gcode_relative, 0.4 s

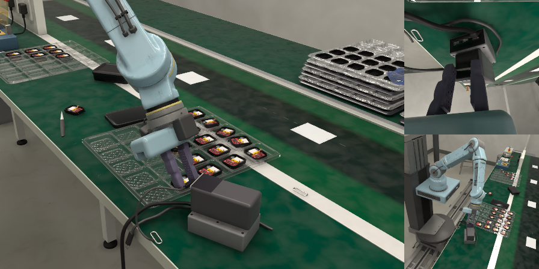R 497 -310 77, 7 -50 -86, 98 20 -3, 22. Camera 120 -815 484, 55 69 -47, 79 -62 2

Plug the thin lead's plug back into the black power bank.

G91 G1 X1.6 Y-2.6 Z-1.5 A0.9 B0.1 C-0.1 S12.2
